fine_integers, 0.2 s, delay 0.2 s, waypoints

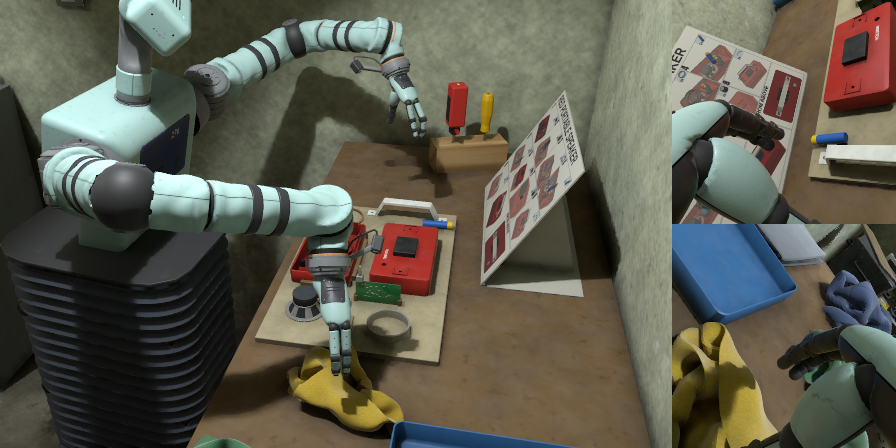R 599 -324 104, 0 0 -100, 33 -94 0, 68, tips 13 0 104, 20 80 105, 6 81 105. L 550 320 202, 0 0 -100, -77 64 0, 81, tips 13 10 103, 18 -89 104, 3 -89 105. Base. Camera 834 -1054 769, -27 82 -50, 95 30 -1
59930,-32401,10362,30975,5214,74,6757,1300,6,10444,2008,7976,10535,552,8070,10513,54978,32022,20193,13251,-28459,-2,8060,1270,1033,10331,1781,-8900,10427,347,-8950,10526,0,0,0

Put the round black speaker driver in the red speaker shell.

58072,-29842,13362,30095,8921,32,6538,1295,8,10474,1992,7762,10560,550,7853,10515,55012,32044,20155,13241,-28360,-20,8060,1270,1029,10332,1784,-8899,10428,347,-8948,10526,-12,77,2
